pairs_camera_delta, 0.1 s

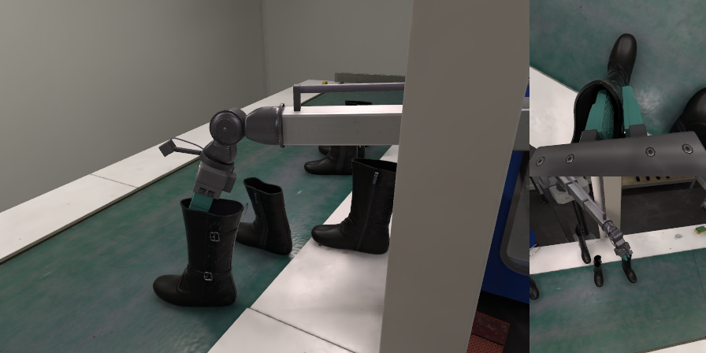R -136 63 799, -38 87 31, -9 -36 93, 15. Base. Camera 596, -6 -91 -42

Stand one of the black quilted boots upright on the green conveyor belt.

position x=-1 y=+0 z=+0 rotation rx=-0.1 ry=+0.0 rz=+0.0 grip=+27 | base forward=+0 left=+0 turn_left=+0.0
